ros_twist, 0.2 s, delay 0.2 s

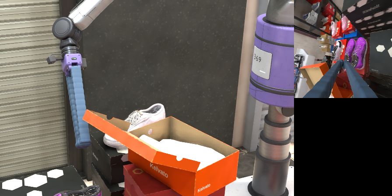R 971 156 797, 8 65 -75, 3 -76 -65, 0. Camera 1371 1567 1598, -38 -83 -40, -91 40 2

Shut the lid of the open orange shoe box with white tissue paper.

twist: {linear: {x: -0.046, y: -0.008, z: 0.072}, angular: {x: 0.00, y: 0.00, z: 0.00}}
gripper: {position: 0.000}
